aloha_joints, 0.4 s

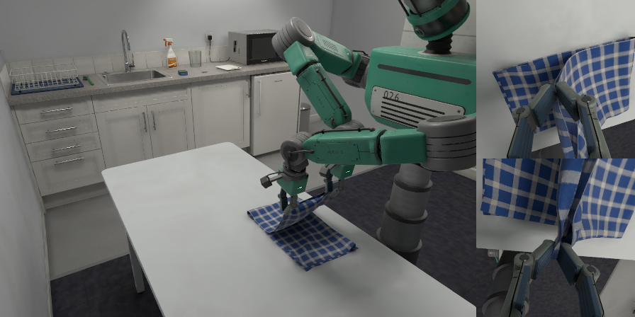R joints 115 0 49 119 -80 -53 105, 328 -66 151, 0 -18 -98, -1 -98 18, 5. L joints 90 1 72 74 -82 -64 72, 511 -67 150, -1 -18 -98, 0 -98 18, 3. Torso joints 372. Base. Camera 1053 592 715, -45 -79 -43, -86 50 -1
[1.565, 0.010, 1.263, 1.298, -1.433, -1.110, 1.252, 0.03, 2.005, 0.006, 0.848, 2.078, -1.402, -0.922, 1.828, 0.04, 0.372, 0.000, 0.000, 0.000]

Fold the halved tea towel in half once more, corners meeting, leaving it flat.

[1.566, 0.020, 1.263, 1.309, -1.435, -1.107, 1.253, 0.01, 2.004, -0.002, 0.853, 2.070, -1.395, -0.928, 1.827, 0.00, 0.372, 0.000, -0.001, 0.000]
